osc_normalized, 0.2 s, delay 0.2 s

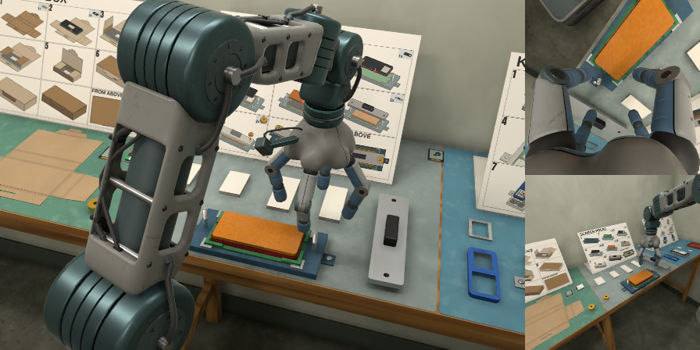R 622 9 100, 0 0 -100, 97 23 0, 96, tips 0 -57 157, 57 0 158, 0 57 158, -57 0 158. Camera 21 -275 647, 67 43 -60, 55 -83 2

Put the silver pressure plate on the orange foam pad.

[0.054, -0.069, 0.008, 0.000, 0.003, 0.123, -0.10, 0.000, 0.009, 0.000, -0.013, 0.000, -0.003, 0.000, -0.013, -0.003, 0.013, 0.000, -0.003]
